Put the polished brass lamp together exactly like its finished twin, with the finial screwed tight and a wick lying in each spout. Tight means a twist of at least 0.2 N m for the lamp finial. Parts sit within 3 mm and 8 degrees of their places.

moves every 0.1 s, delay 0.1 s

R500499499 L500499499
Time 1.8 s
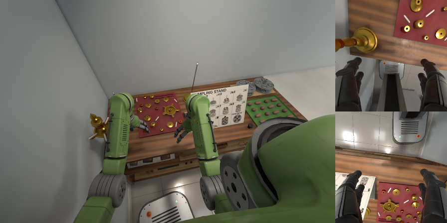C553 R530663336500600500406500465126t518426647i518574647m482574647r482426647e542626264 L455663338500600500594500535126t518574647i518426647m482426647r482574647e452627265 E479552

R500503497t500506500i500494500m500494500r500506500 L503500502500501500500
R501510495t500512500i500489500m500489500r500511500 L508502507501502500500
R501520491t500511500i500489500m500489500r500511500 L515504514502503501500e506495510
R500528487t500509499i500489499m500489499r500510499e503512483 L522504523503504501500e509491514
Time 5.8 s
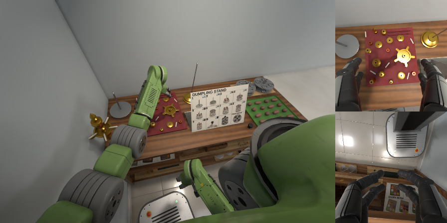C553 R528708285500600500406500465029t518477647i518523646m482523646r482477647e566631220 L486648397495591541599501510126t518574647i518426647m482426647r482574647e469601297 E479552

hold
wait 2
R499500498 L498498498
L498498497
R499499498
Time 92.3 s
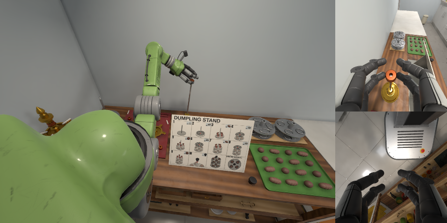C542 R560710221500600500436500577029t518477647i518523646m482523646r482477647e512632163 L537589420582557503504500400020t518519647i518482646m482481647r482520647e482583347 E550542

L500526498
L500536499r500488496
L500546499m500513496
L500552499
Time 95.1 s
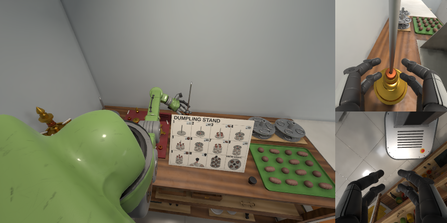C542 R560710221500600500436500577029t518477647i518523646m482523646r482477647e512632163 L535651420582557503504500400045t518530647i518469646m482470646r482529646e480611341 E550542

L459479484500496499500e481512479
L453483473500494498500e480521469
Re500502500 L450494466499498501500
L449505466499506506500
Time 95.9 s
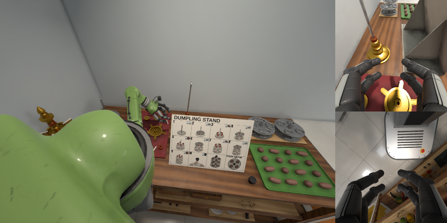C542 R560710222500600500436500577029t518477647i518523646m482523646r482477647e512632164 L497649403573568492488501401045t518530647i518469646m482469647r482530646e467613333 E550542

L456521492507546515500e498460537
Re500501499 L458518492507547512500e502474531
L459514493507548509500
Re501499499 L459512493506549506500e505492516
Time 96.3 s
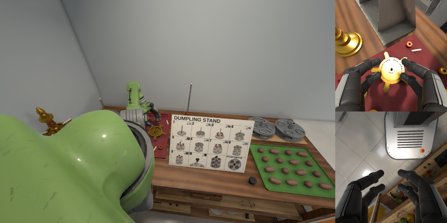C542 R560710221500600500436500577029t518477647i518523646m482523646r482477647e512632163 L477659399542582462431501427045t518530647i518469646m482469647r482530646e465598347 E550542

Re501498499 L460510492504549503500e505494509
L459508490502549502500e506501502
L458505487499549501500e507509494
Re500504499 L457501483496549502500e508516486
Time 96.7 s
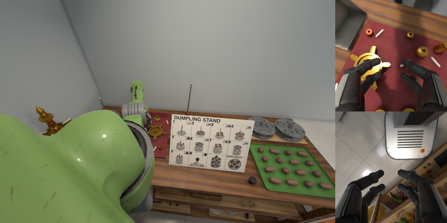C542 R560710221500600500436500577029t518477647i518523646m482523646r482477647e512631163 L459664396507587450401501488045t518530647i518469646m482469647r482530646e466596352 E550542

Re500507499 L457497478492549504500e510525476
Re500506499 L456495472489547507500e511534466
L457489465486542510500e511539457
Re501499500 L460487459485536514500e511543450
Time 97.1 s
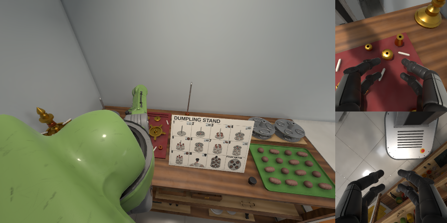C542 R560711221500600500436500577029t518477647i518523646m482523646r482477647e512633163 L439664388468581451416499554045t518530647i518469646m482469647r482530646e469606342 E550542

Re501500500 L467488459486527515500e510538452
L475492462488517514500e507530460
Re500501500 L484499473491509511500e504518473
L491506484494504507500e502511485
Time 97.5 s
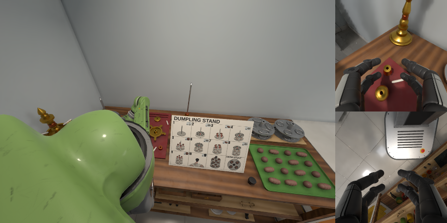C542 R560711222500600500436500577029t518477647i518523646m482523646r482477647e512634164 L424660373436564457444499583045t518530647i518469646m482469647r482530646e473622323 E550542

L496506493e501506494
L499503497e501503498
L500500499500500501500e501501500
Le501500500
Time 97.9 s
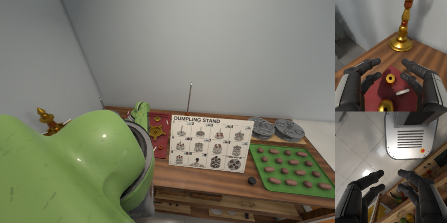C542 R560711222500600500436500577029t518477647i518523646m482523646r482477647e512634163 L421662368431558456446500584045t518530647i518469646m482469647r482530646e473625319 E550542

hold
L501499499
hold
hold
L500506499
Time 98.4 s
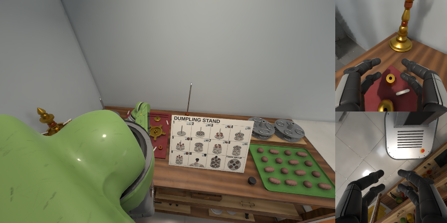C542 R560711222500600500436500577029t518477647i518523646m482523646r482477647e512634164 L421662368431557456447500584045t518530647i518469646m482469647r482530646e474625319 E550542

L500513499
L500519499
L501521499
L501521499
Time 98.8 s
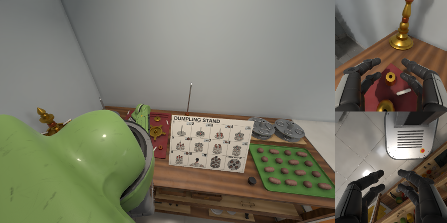C542 R560711222500600500436500577029t518477647i518523646m482523646r482477647e512634164 L421667368431557456446500584045t518530647i518469646m482469647r482530646e473626320 E550542

L501518499500501500500
L500513499
L500509499
L500505499
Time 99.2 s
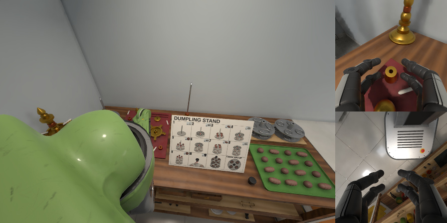C542 R560711222500600500436500577029t518477647i518523646m482523646r482477647e512634163 L421675368430557456447500585045t518530647i518469646m482469647r482530646e473628320 E550542

hold
L501499499
hold
Lt500497500i500502500m500503500r500498500
L500499499t500492500i500508500m500508500r500492500
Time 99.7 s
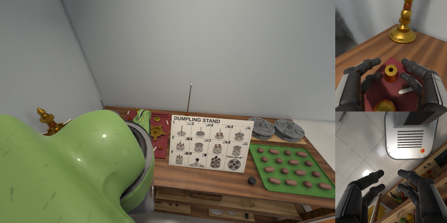C542 R560711222500600500436500577029t518477647i518523646m482523646r482477647e512634163 L421676368430557457447500585045t518530647i518469646m482469647r482530646e474628320 E550542

Lt500489500i500511500m500512500r500489500
Lt500497499i500504499m500505499r500496499
Lt500487495i500518494m500519493r500482494
Lt500479490i500530486m500532484r500469485
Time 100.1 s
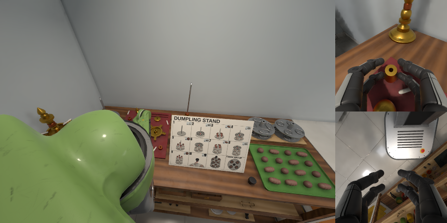C542 R560711222500600500436500577029t518477647i518523646m482523646r482477647e512634163 L421676368430557457447500585027t518521646i518478646m482477647r482523646e473628320 E550542

Lt500473487i500537480m500541477r500460478
Lt500483492i500524487m500539479r500461479
Lt500493497i500511495m500531485r500469485
Lt500500501i500502500m500522491r500477491
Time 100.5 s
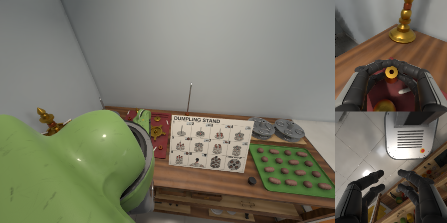C542 R560711222500600500436500577029t518477647i518523646m482523646r482477647e512634163 L421676368430557457447500585000t519507640i518496639m482480645r482521645e473628320 E550542

Lt500502501i500499501m500519493r500481493
Lt500503501i500497501m500517494r500483494
Lt500503501i500496502m500515496r500485496
Lt500503501i500496502m500514496r500486496
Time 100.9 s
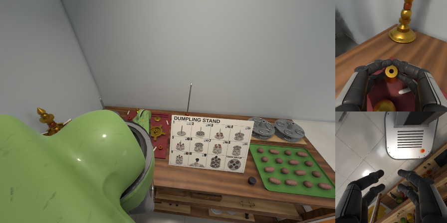C542 R560711222500600500436500577029t518477647i518523646m482523646r482477647e512634163 L421676368430557457447500585000t519509642i518494640m482479645r482522645e474628320 E550542

Lt500501500i500499501m500516495r500484495
Li500501499m500517494
Lt500498500i500503499m500518494r500482494
Lt500497499i500504498m500520493r500480493
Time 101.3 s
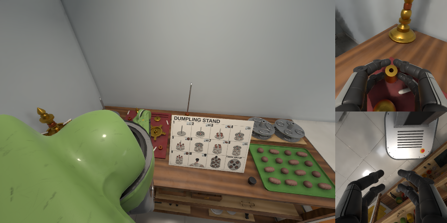C542 R560711222500600500436500577029t518477647i518523646m482523646r482477647e512634163 L421676368430557457447500585003t519511642i518492642m482479646r482522646e473628320 E550542

Lt500497499i500504498m500520492
L500497499t500499499i500502499m500519493r500481493
L500494499t500502501i500499501m500516495r500484495
L500490499t500503501i500497501m500515495r500485495
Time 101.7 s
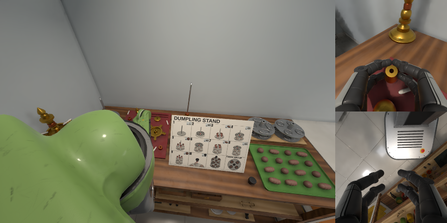C542 R560711222500600500436500577029t518477647i518523646m482523646r482477647e512634163 L421676368430557457447500585000t519509642i518494641m482479646r482522646e473628320 E550542

L501485499i500497501m500514495
L501477499t500502501i500497501r500486496
L500472499t500499500i500501500m500516495r500484495
L500475499t500498499i500503498m500518493r500482493
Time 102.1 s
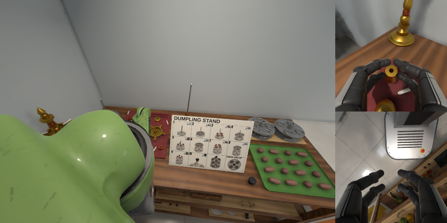C542 R560711222500600500436500577029t518477647i518523646m482523646r482477647e512634163 L421670368430557457447500585004t519512643i518491642m482479646r482522646e474627319 E550542

L500481499
L500490499i500501500m500517494r500483494
hold
Lr500483494
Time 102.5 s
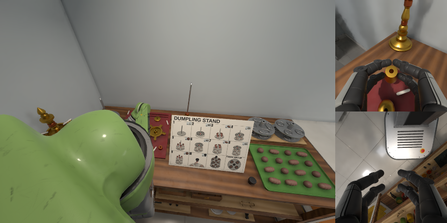C542 R560711222500600500436500577029t518477647i518523646m482523646r482477647e512634163 L421662368430557457447500585001t519510642i518493640m482479646r482522646e474625319 E550542

Li500501500
Li500500499
R500502499e500501500 L501498499t500501501e500501501
R500506499e500505500 Li500499500r500484495e500504501
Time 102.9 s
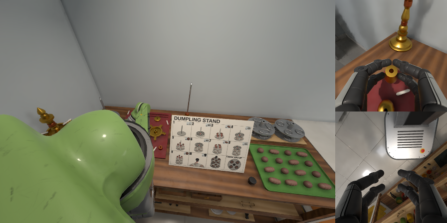C542 R560711222500600500436500577029t518477647i518523646m482523646r482477647e512634163 L421662368430557457447500585001t519510642i518493641m482479646r482522646e474625319 E550542

R500510499e500510499 Lr500483494e499507501
R501513499e499514500 Le499509501
R501516499e500515500 Lm500516495r500484495e499509501
R500518499e500515500 Li500499501m500515495r500485495e499508502
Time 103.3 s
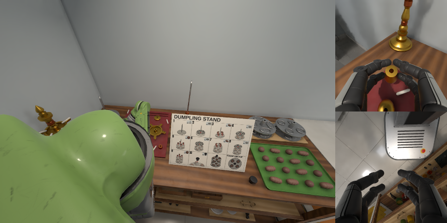C542 R560711222500600500436500577029t518477647i518523646m482523646r482477647e512634163 L421659368430557457447500585002t519511643i518493641m482479646r482522646e474624319 E550542

R500519499e500515500 Lt500501500i500498501e499508502
R500516499e500514500 Lm500514495r500486496e499508502
R500513499e500513500 Le499507502
R501512500e500512500 Lm500515495r500485495e499505502
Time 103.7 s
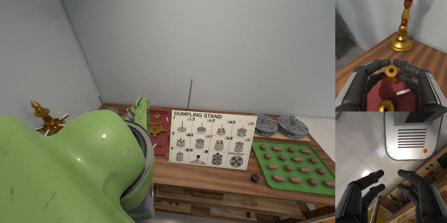C542 R560713221500600500436500577029t518477647i518523646m482523646r482477647e512634164 L421653368430557457447500585004t519512643i518491642m482479646r482522646e474622319 E550542

R501511500e500511500 Lt500499499i500502499m500516494r500484494e499503501
R500510499e500510500 Lt500498499i500503499m500517494r500483494e499501501
R500509499e499509499 Lt500498499i500504498m500518493r500481493e499501501
R500508499e499508500 Lt500498500m500520493e499501501
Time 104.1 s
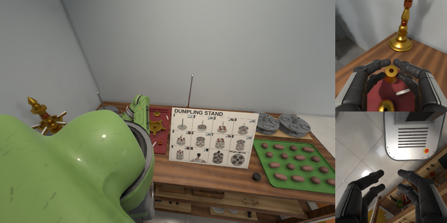C542 R560713222500600500436500577029t518477647i518523646m482523646r482477647e512635164 L421648368430557457447500585003t519511642i518492641m482479646r482522646e474619319 E550542

R500507499e500507500 Lr500481493e499500501
R500506499e500506500 L500499499i500501500m500519493e499500501
R501505499e500506500 Lt500501500i500499501m500517494r500483494e499500501
Re499505500 Lt500509505i500487507m500502501r500497501e499501501
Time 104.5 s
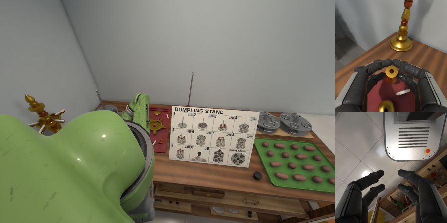C542 R560714222500600500436500577029t518477647i518523646m482523646r482477647e512635163 L421646368430557457447500585000t519509642i518494640m482479646r482522646e474617319 E550542

Re499504499 Lt500509504i500485507m500503501r500496501e500502501
Li500489504r500495500
Re500501499 Li500496501m500506500r500494500e500500501
Lm500507498r500493499
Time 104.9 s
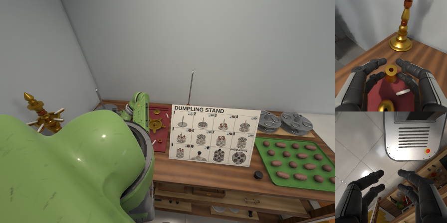C542 R560712221500600500436500577029t518477647i518523646m482523646r482477647e512635163 L421644368430557457447500585020t519518646i518481647m482477648r482523648e474616319 E550542

Li500501500r500492499
Lm500508498r500492498
R500498500 L501500499m500509498r500491498
R500495499e500495500 Lm500509497r500491497e500498500
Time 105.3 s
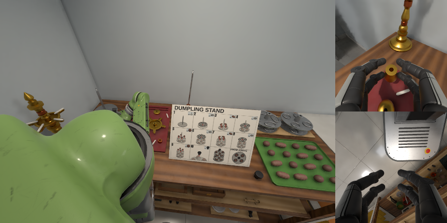C542 R560712221500600500436500577029t518477647i518523646m482523646r482477647e512635163 L421644368430557457447500585021t519518646i518481647m482478648r482522648e474616319 E550542

R500492499e500491500 Lm500510497r500490497e500495500
R500489499e500488500 Lm500511496r500489496e500493500
R500487499e500486500 Le500493500
R500484499e500483500 Lm500512496r500488496e500492500
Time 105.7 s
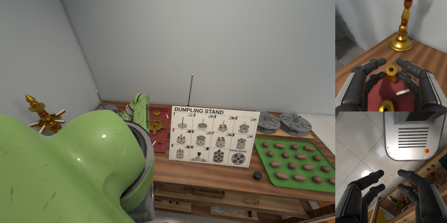C542 R560712222500600500436500577029t518477647i518523646m482523646r482477647e512635163 L421647368431557456447500585021t519518646i518482647m482478648r482522648e474617319 E550542

R500482499e500482500 Lr500488496e500490499
R500480499e500482500 Lm500513495r500487495e500490499
R501479499e500482500 Le500490500
R501479499e500482500 Lm500514495r500486495e500489500
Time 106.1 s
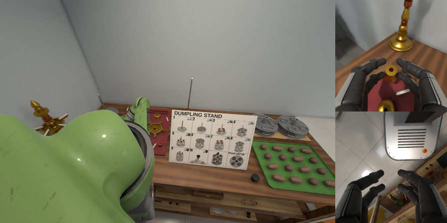C542 R560711222500600500436500577029t518477647i518523646m482523646r482477647e512634163 L421654368431557456447500585021t519518646i518482647m482478647r482522648e474620319 E550542

R500481499e500483500 Lm500515495r500486495e500489500
R500484499e500484500 Lr500485495e500490500
R501485499e500485500 Lm500516495e500490500
R501486499e500485500 Le500489500
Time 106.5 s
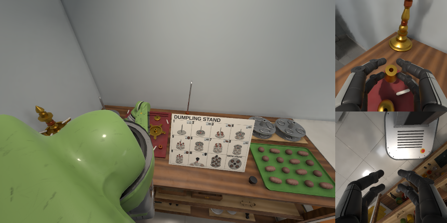C542 R560710221500600500436500577029t518477647i518523646m482523646r482477647e512634163 L421661368431557456447500585021t519518646i518482647m482478647r482522647e474622319 E550542

R500485499e501485500 Lm500517494r500484494e500489500
R500486499e501485500 Lr500483494e500489501
R500487499e501485500 Lm500518494e500489500
R500489499e501486501 Lr500483494e500489500
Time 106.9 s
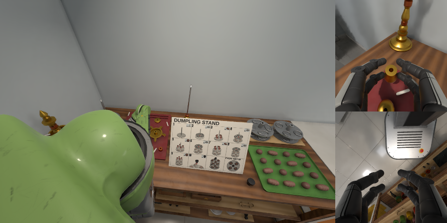C542 R560710222500600500436500577029t518477647i518523646m482523646r482477647e512634163 L421667368430557456447500585021t519518646i518482647m482478647r482521647e474624319 E550542

R500491499e501487501 L500498499m500519494r500482494e500489500
R500495499e501492501 Lm500520493r500482493e500493500
Lr500481493
Lm500521493
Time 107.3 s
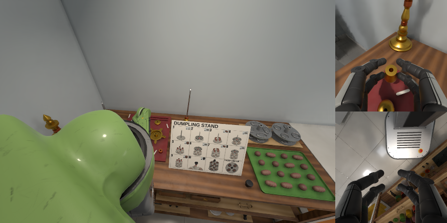C542 R560712221500600500436500577029t518477647i518523646m482523646r482477647e512634163 L421672368430557457447500585021t519518646i518482647m482478647r482521647e474625320 E550542

R501499499 Lr500480493
Lm500522492
Lr500479492
L500498499501499500500
